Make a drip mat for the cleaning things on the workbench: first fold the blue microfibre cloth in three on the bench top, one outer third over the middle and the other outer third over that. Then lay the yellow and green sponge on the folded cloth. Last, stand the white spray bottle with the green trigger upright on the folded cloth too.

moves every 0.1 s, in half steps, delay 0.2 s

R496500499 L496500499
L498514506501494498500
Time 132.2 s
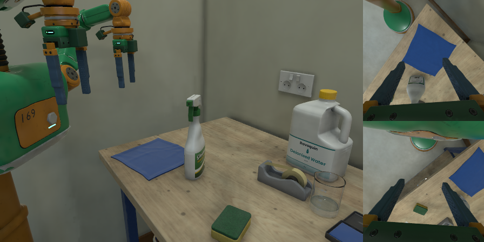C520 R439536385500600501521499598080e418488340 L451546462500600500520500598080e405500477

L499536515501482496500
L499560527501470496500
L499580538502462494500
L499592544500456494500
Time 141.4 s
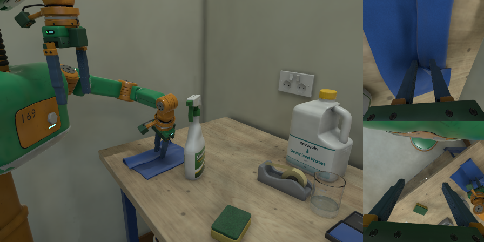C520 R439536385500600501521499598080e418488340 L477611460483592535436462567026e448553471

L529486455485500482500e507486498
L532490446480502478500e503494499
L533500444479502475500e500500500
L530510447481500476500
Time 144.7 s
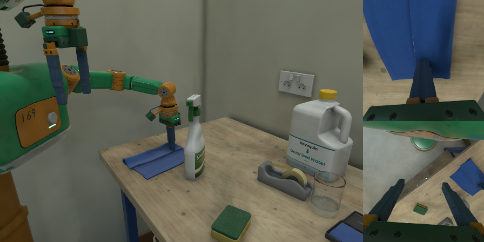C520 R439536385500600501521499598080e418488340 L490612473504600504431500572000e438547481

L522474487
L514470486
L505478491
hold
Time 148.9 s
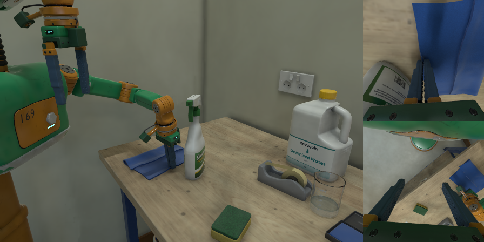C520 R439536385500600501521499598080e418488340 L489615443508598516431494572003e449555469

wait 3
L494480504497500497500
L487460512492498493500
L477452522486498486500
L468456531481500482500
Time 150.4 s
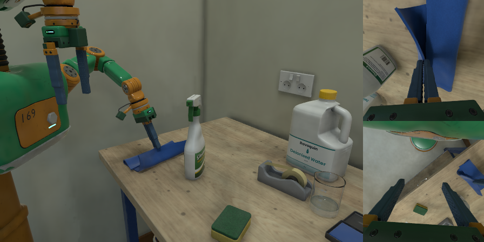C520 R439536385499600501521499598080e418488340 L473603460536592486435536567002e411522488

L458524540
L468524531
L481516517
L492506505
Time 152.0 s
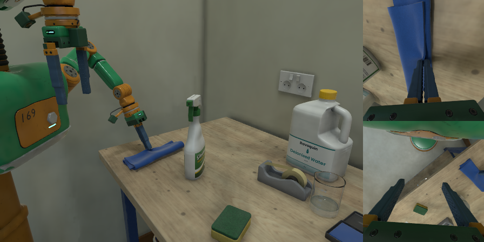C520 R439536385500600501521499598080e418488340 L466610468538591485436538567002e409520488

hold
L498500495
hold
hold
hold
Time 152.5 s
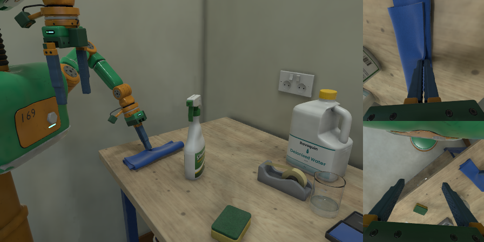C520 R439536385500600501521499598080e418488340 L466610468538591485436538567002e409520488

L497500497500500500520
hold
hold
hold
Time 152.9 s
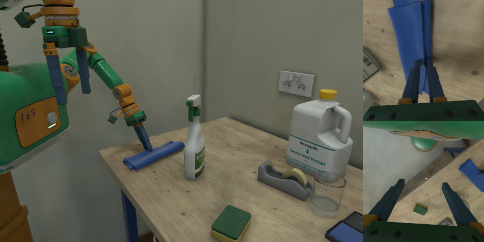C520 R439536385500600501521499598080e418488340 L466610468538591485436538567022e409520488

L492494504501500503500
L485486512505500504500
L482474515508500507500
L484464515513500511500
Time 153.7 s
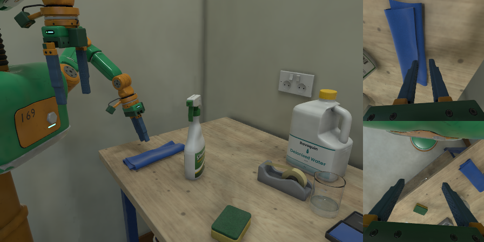C520 R439536385500600501521499598080e418488340 L461601472527596495432523570022e406514485

hold
hold
L498500499
L512502496500500500478
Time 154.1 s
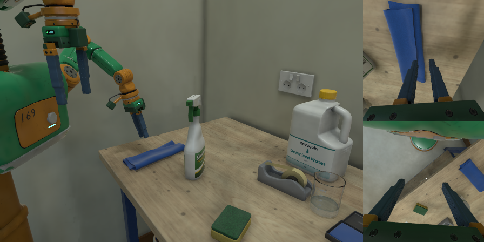C520 R439536385500600501521499598080e418488340 L461599472524597498432519571022e406513485

L536504490501500504500
L562508487501500509500
L583510483501500509500
L592512480503500510500
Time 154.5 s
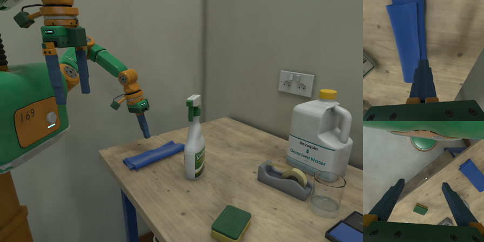C520 R439536385500600501521499598080e418488340 L466600471522598498432517571000e410516487

L595514479503500510500
L590520475502498511500
L581530470502498511500
L561540473504500508500
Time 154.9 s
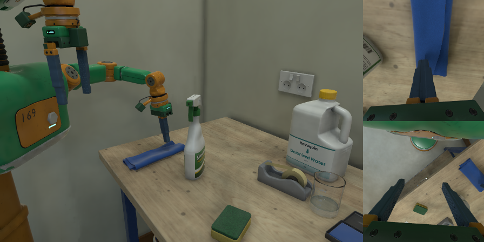C520 R440536385500600501521499598080e418488340 L486602468513599498431510572000e428538487

L531548486
L504540501
L488520510
L481504517501500498500
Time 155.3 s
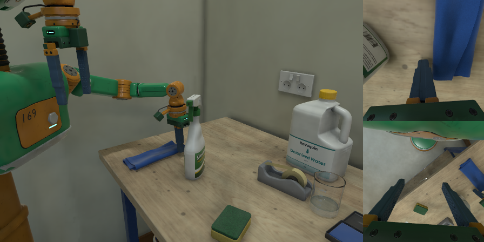C520 R440536385500600501521499598080e417488340 L497612464507600499430505572000e442554476

L479498518
L478498513
L476500513
L476500513
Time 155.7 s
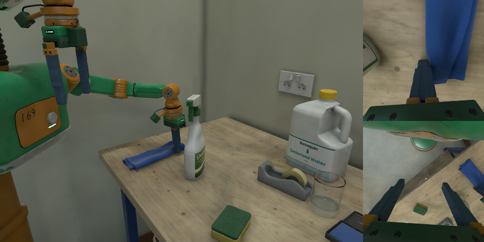C520 R439536385500600501521499598080e418488340 L493613468508600500431506572000e438553479

L476498515
L479492511
L485482507
L491468501
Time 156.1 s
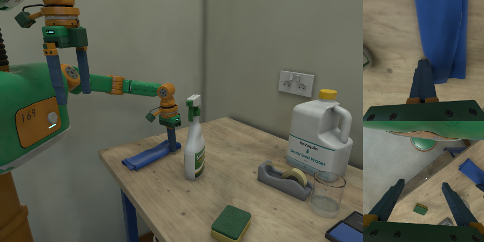C520 R439536385500600501521499598080e418488340 L489612470508600500430506572000e435550482

L496456499
L497460497
L496478499
hold
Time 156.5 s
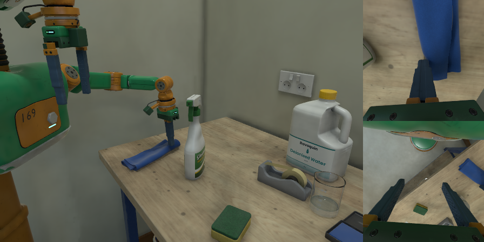C520 R439536385500600501521499598080e418488340 L487605471508600500431506572000e434547484

hold
hold
L495504515499496497540
L490510535495492496540
L484514550493490495540
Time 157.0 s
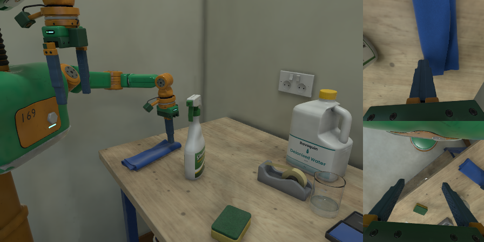C520 R439536385500600501521499598080e418488340 L487604471507600499430506572000e433546484

L485516554493488495521
L486520544495490496500
L490522528497492497500
L494514511
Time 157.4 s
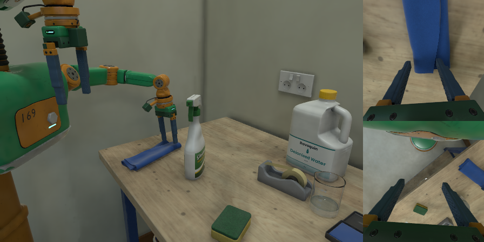C520 R439536385500600501521499598080e418488340 L485607480510599495426511566053e429541487

hold
hold
L496498499
hold
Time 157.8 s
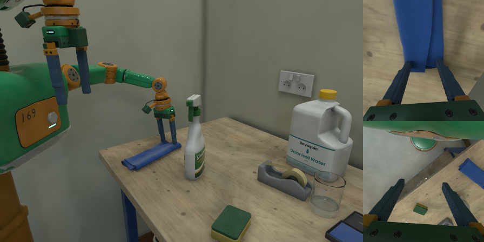C520 R439536385500600501521499598080e418488339 L485610484512599494424513563053e428540487

L496504499
L496508499
L499510497
L499510497
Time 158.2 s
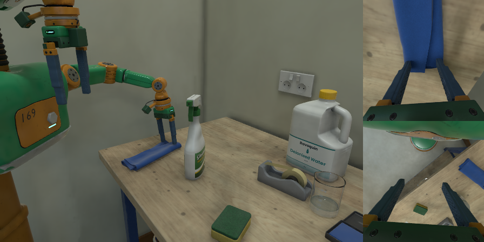C520 R439536385500600501521499598080e418488340 L484611484512599494424513564053e428540487

L497512497
L496512499
L498500499
L498498499
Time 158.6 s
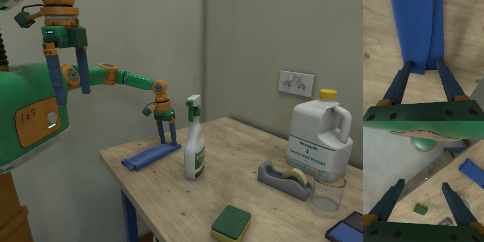C520 R439536385500600501521499598080e418488340 L484613484512599494424513564053e428541487

hold
hold
hold
hold
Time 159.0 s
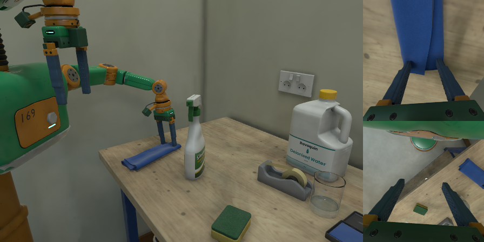C520 R439536385500600501521499598080e418488340 L484613484512599494424513564053e428541487

L498504499
L498506499
hold
hold
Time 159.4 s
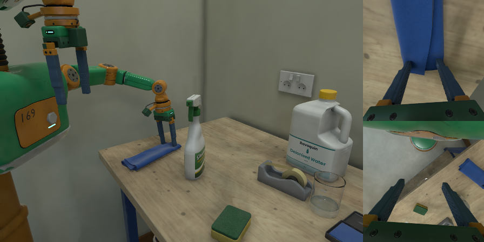C520 R439536385500600501521499598080e418488340 L484613484512599494424513564053e428541487

hold
L498504499498500499490
L498504499498500499490
L498504499500500500490
hold
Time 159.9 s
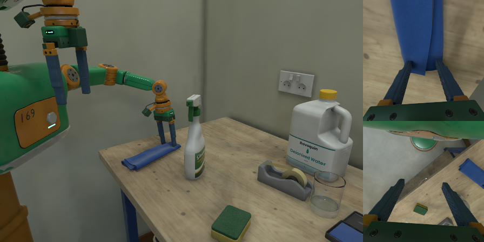C520 R439536385500600501521499598080e418488340 L484613484512599494424513563043e428541487

hold
hold
hold
hold
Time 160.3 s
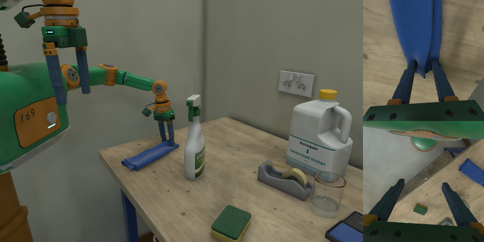C520 R439536385500600501521499598080e418488340 L484613484511599495424512564034e428542487

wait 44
L501486498
L501470498
L499456497
L497450497
L496466499
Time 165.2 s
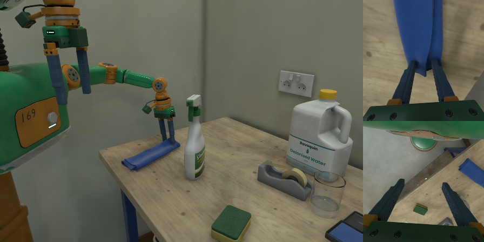C520 R440536385500600501521499598080e418488340 L485609484512599494424513564033e428540487

L496486499
hold
hold
hold
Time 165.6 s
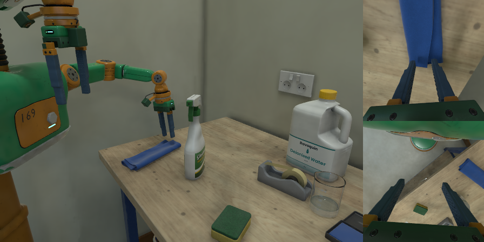C520 R439536385500600501521499598080e418488340 L484603484512599494424513564033e427537487

hold
R513510494506512496500 L505496487497508490512
R531522490510524491500 L512492472494518481500
R550530486515536488500 L521488461492526474500
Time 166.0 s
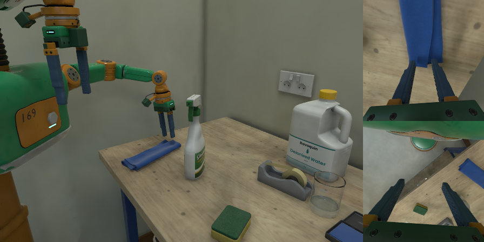C520 R440536385500600501521499598080e418488340 L485603484512599494424513564037e427537487

R561536484519544488500 L525484456492530469500
R567540484524548487500 L525480454493532468500
R571542485526550488500e503512467 L526476452493532466500
R571540485528550489500 L523470453496532464500
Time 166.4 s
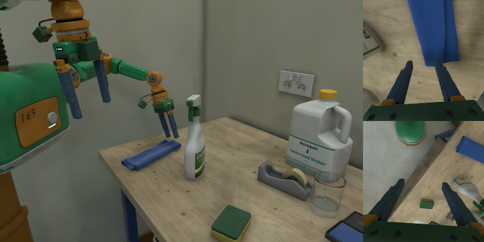C520 R451543383509599512547485587080e419490333 L489601476529595485442530576045e424531488

R569540485527548491500 L523466455497530463500
R569540485529548491500 L521464454499530461500
R569538485532548495500 L518462456499528461500
R570538483534546495500 L516458457502528460500
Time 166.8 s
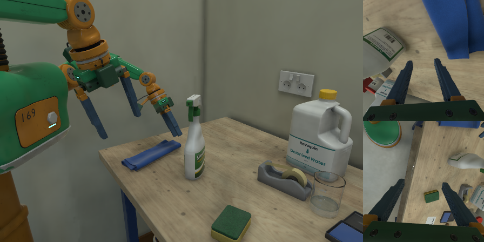C520 R469553380523594527575466557080e421495325 L495594466550582474473544586045e420524488

R572540484536546496500 L515454459504526459500
R569538485535546498500e518528485 L511450459504524459500
R569538485536544500500e521530489 L508448460506524460500
R569536485538542501500 L505448463507522458500
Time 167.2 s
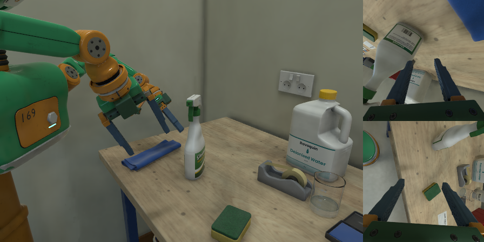C520 R484561377534585540587456519080e425501320 L499585457566566465503545589045e415523489

R571538485540542502500 L504444465508520456500
R572538484541540504500 L500440466509518457500
R572536484542538507500 L497440467511516457500
R572536484544538508500 L495438468512514455500
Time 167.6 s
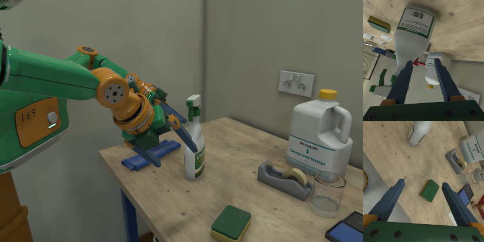C520 R500570374545574551589459481080e431512317 L500574451578546458528534590045e408527490

R570536483544536508500 L491436473512512455500
R570534483542534509500 L485434476512512455500
R566532483542530509500 L483436477511510457500
R553528488536524507500 L483446481511506464500
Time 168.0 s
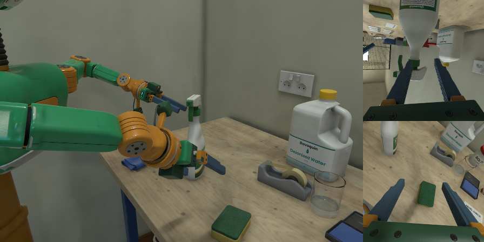C520 R515577371553560560583477449080e437529316 L498561445585523454544515589045e400537489

R538522488528518506500 L486458486508504473500
R520510492514510503500 L491476490504502484500
hold
R501500498501502498500
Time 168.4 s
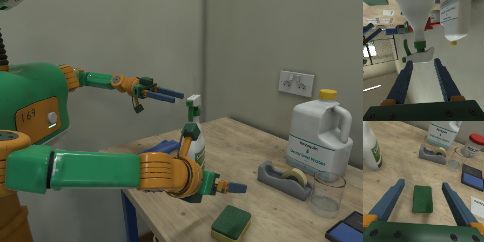C520 R524582369558550564577493437080e440541321 L496552443587509452548500588045e395545487

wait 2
R496498499
hold
L497498501
hold
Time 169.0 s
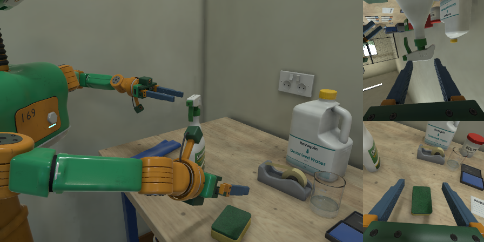C520 R524582369558550564576493436080e440541321 L496552442587508452548500588045e395545487

hold
hold
R496504499 L496504499
R496516499e501516503 L496516499e502516501
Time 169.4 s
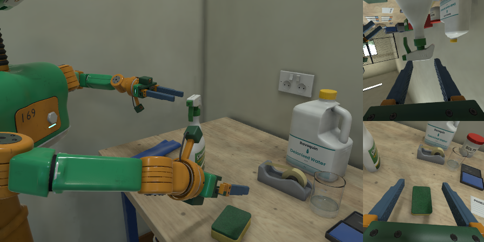C520 R524582369559550564576493436080e440541321 L496552443587508452548500588045e395546487

R496532499e501532503 L498532499e504532501
R498548499e501546503 L498548499e502546501
R498550499e501550504 L498552499e503550499
R496546499e501546503 L496546499e501546498
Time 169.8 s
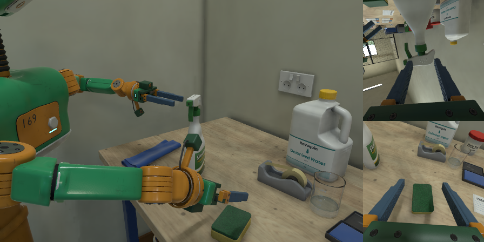C520 R524587369559550564576493436080e440544321 L496557443587508452548500588045e395549487

R496538499e500540500 L496538499e502538501
R496534499e502538501 L496534499e503534503
R496528499e501534498 L496528499e505528504
L498514499
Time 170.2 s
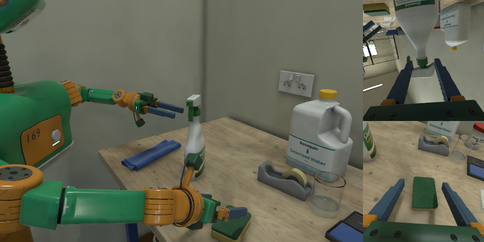C520 R524598369559550564576493436080e440556321 L496568443587508452548500588045e395561487

hold
hold
hold
hold
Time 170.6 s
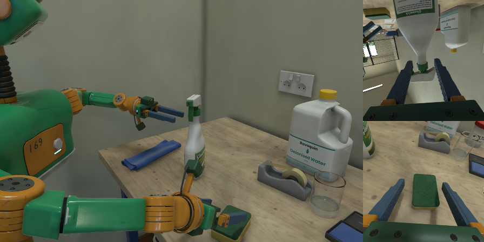C520 R524599369559550564576493436080e440558321 L496570443587508452548500588045e395563487

R508514496500502500500
R515526495499504497500
R512540496497504497500
R506548496497504497500
R501544498497504497500
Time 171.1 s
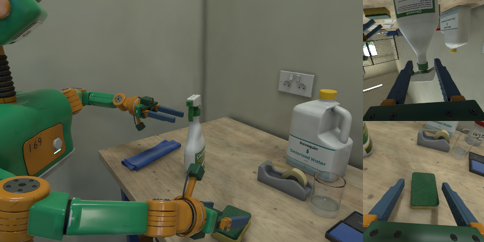C520 R526603368560550563575492435080e441562324 L496570443587508452548500588045e395563487

R499534497499502497500
R496518499
hold
hold
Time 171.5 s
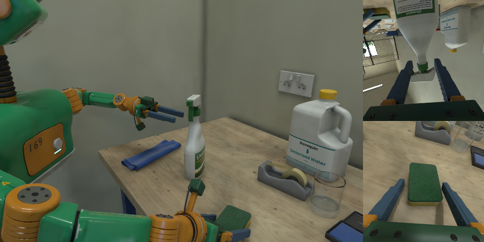C520 R527611368562549561574490434080e441567327 L496570443587508452548500588045e395563487

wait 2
R496498499
R494496498
hold
R494498498
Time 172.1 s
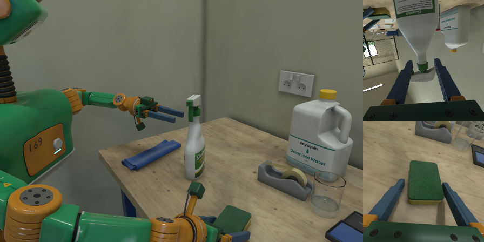C520 R527612368562550561574490434080e441567327 L496570443587508452548500588045e395563487

hold
hold
R496500499500500500470
hold
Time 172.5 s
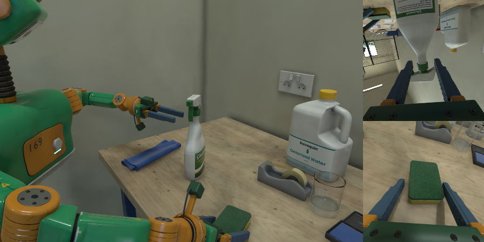C520 R527612368562550561574490434080e441567326 L496570443587508452548500588045e395563487

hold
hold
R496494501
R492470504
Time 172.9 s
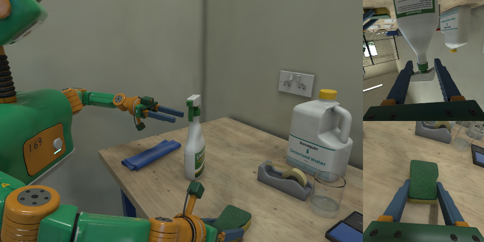C520 R527612368562550561574490433052e441567326 L496570443587508452548500588045e395563487

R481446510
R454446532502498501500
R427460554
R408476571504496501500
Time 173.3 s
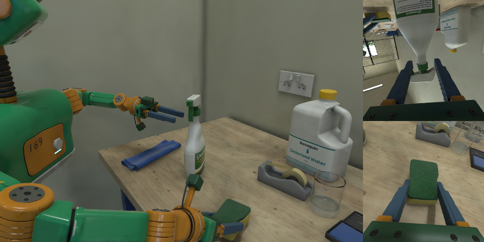C520 R525604370562550561574490433057e439559319 L496570443587508452548500588045e395563487

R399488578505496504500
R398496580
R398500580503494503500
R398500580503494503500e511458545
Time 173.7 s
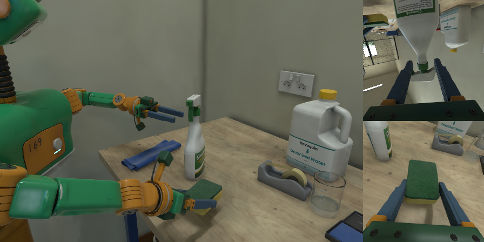C520 R506600385561549562575491434064e438542319 L496569443587508452548500588045e395563487

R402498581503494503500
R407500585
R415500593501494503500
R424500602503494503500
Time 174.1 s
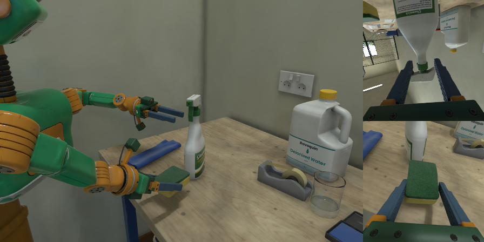C520 R486600402558549564576493436052e441534331 L496570443587508452548500588045e395563487

R434500610
R439498614503496503500e508526588
R441498615503494503500e508550571
R446500602e506558560
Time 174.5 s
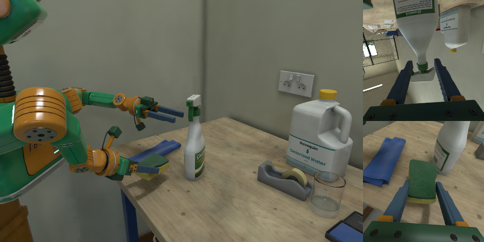C520 R471601424556550566578495437051e443535351 L496570443587508452548500588045e395563487

R453500587e502562554
R459502579504494499500e505596532
R467512562e500630513
R477524540e488632504
